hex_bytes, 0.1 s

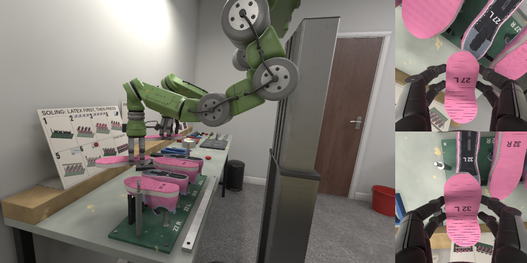R -130 193 891, 0 100 0, -28 0 -96, 59, tips 19 -35 147, 18 41 147, -18 42 147, -18 -37 147. L -221 240 662, 0 100 0, 33 0 -94, 54, tips 18 37 146, 18 -33 146, -18 -36 146, -18 36 146. Base. Camera 1219, 1 18 98, 100 -5 0

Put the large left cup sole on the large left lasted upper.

800800800800800800A528008008008008008008008008008008008008747CB8097F27EE993B10800800800800800800800800800800800800800800800
